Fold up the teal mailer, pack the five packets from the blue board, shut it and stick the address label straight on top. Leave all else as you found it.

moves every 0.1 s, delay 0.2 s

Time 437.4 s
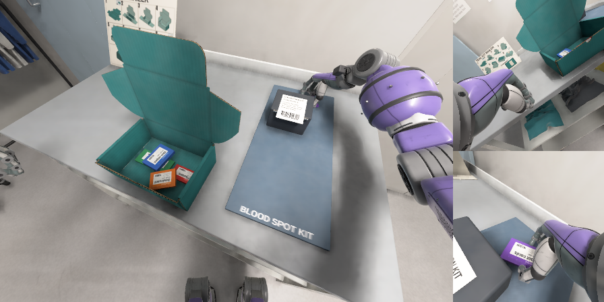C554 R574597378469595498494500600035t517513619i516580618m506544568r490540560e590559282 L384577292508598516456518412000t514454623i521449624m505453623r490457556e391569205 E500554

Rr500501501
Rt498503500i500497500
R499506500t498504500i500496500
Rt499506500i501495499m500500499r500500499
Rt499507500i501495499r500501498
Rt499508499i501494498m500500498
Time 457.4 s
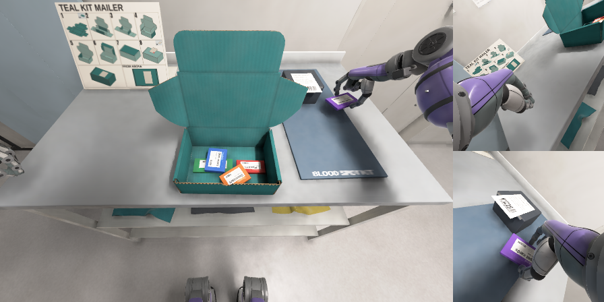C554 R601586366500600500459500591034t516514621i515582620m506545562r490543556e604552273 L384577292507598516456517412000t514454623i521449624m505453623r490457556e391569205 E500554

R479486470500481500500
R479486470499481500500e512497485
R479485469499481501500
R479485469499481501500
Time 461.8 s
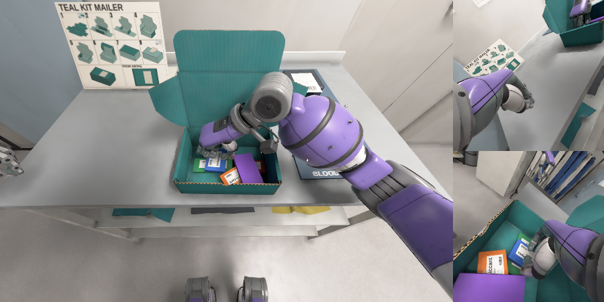C554 R494592311500600505400500507004t518531607i518556608m507543574r490540566e578573279 L384577292507598516456517412000t514454623i521449624m505453623r490457556e391569205 E500554

Rt498487504i497518504
Rt497484511i498518512
Rt498484516i499514517
Rt502486513
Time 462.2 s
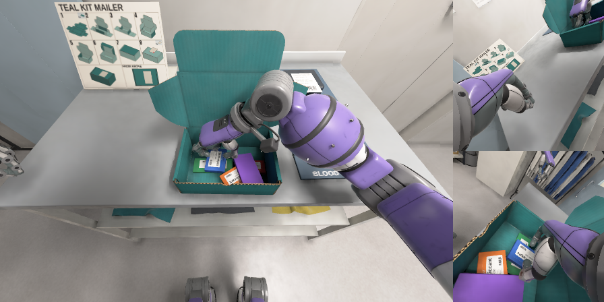C554 R494591311500600505400500507027t516518609i516577611m506543574r490540566e578572279 L384577292507598516456517412000t514454623i521449624m505453623r490457556e391569205 E500554

Rt501492507i500505505
Rt501497502
Rt499499501i500502500
R500499500t499500500
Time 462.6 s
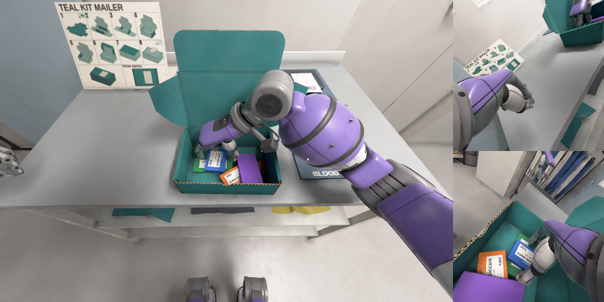C554 R494591311500600505400500507050t516502624i515591625m506543574r490540566e578572279 L384577292507598516456517412000t514454623i521449624m505453623r490457556e391569205 E500554

R500493500
R501487500
R505487495500499501500
R511491489500499503500
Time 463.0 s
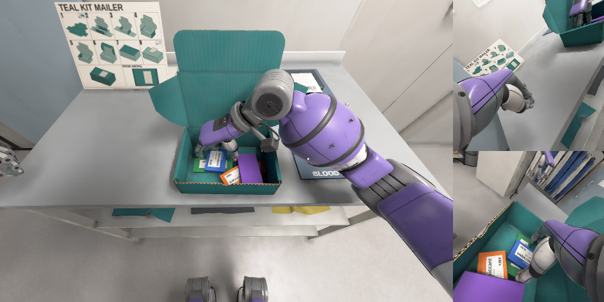C554 R494589311500600505400500507050t515502624i515592625m506543574r490540566e578571280 L384577292507598516456517412000t514454623i521449624m505453623r490457556e391569205 E500554

R517496484500499504500
R520499482500499505500
R516502485500499504500
R511504490500500503500
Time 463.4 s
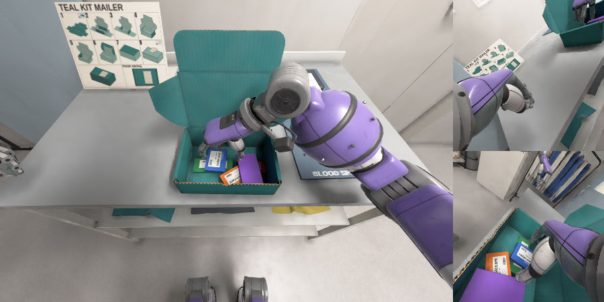C554 R499586306495600506400495505051t515502624i515592625m506543574r490540566e586572275 L384577292508598516456517412000t514454623i521449624m505453623r490457556e391569205 E500554

R506507495
R502509498
R500508501
R499507503
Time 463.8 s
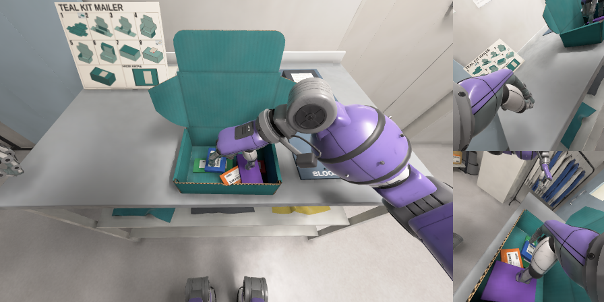C554 R503588302491599506401491505051t515502624i515592625m506543574r490540566e590573270 L384577292508598516456517412000t514454623i521449624m505453623r490457556e391569205 E500554

R499504506
R500503508
R500504510
R499504511t496502500
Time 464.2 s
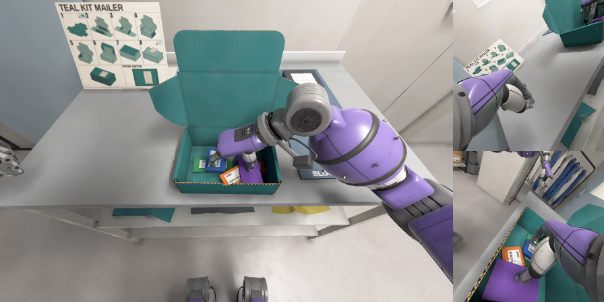C554 R503590304492600506400492505052t518501624i515592625m506543574r490540566e590573271 L384577292507598516456517412000t514454623i521449624m505453623r490457556e391569205 E500554

R499504511t495503500
R499503510t494504501
R499503510t494505501
R499502510
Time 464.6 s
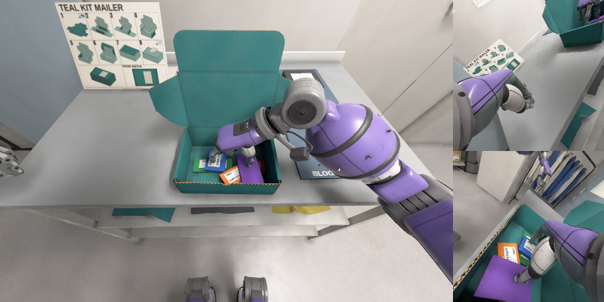C554 R503590308493600505400492506054t517499624i515592625m506543574r490540566e588573272 L384577292507598516456517412000t514454623i521449624m505453623r490457556e391569205 E500554

R500498507t497505500
R500492504t498505500
R500486502t501501500
R499484501t503498500
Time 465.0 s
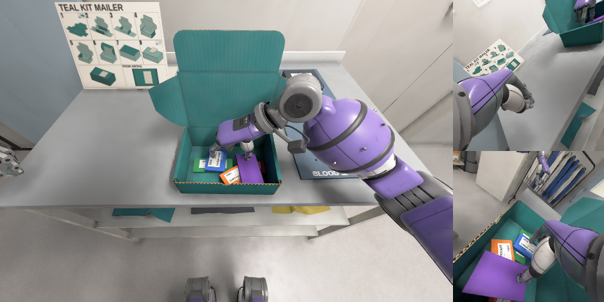C554 R503589311492600505400492505049t512503625i515592625m506543574r490540566e587572274 L384577292507599516456517412000t514454623i521449624m505453623r490457556e391569205 E500554

R500489500
R500496500
hold
hold
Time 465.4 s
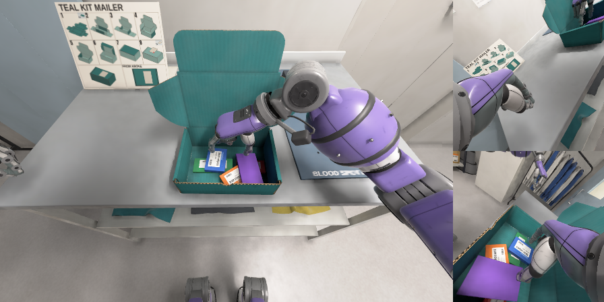C554 R502584311492599506401491505050t515502625i515592625m506543574r490540566e587570275 L384577292507598516456517412000t514454623i521449624m505453623r490457556e391569205 E500554

Rt500499500i500501500
Rt500496500i501504500m499501509r500499504
Rt500492500i504509500m498509529r500501523
Rt500488499i505511499m498536546r498525549
Rt500489499i505509499m498558540r497552551
Rm499552520r497563530
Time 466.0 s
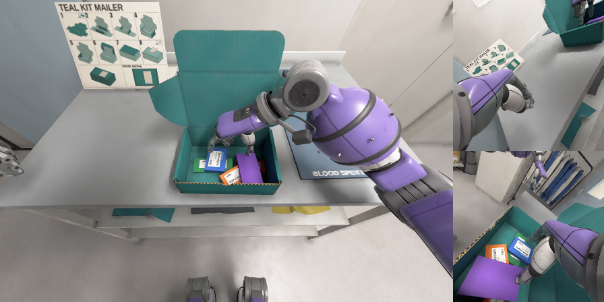C554 R502584311492599506401491505068t515494624i518601625m505552605r490541592e587570275 L384577292507598516456517412000t514454623i521449624m505453623r490457556e391569205 E500554

Rr500540507
Rm500511499r501520498
Rr501508499
Rr500505499
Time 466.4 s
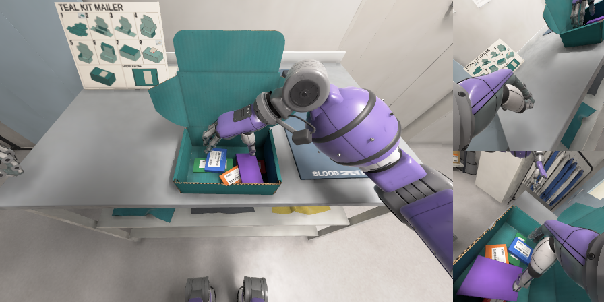C554 R502584311492599506401491505096t515488623i521606624m504604625r488602622e587570275 L384577292507598516456517412000t514454623i521449624m505453623r490457556e391569205 E500554

hold
Rt500509502i500497501m500496500r500497500
R502500499500500499500t500511502i500495501m500495500r500495500
R504500497499500498500m500495500r500495500
R505499496498500497500t500505500i500494500m500495500r500495500
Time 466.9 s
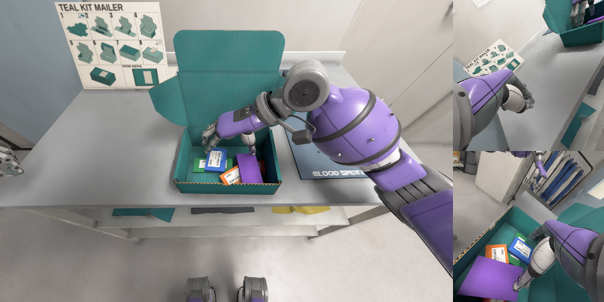C554 R502584311492600506401491505096t515492624i521604625m504604625r488605622e587570275 L384577292507598516456517412000t514454623i521449624m505453623r490457556e391569205 E500554

R506499496498500497500t500504500i500495500m500495500r500495500
R505500496498500497500i500495500m500495500r500495500
R505500497498499498500t500504500i500495500m500495500r500495500
R505500497498499498500t500504500i500495500m500495500r500495500
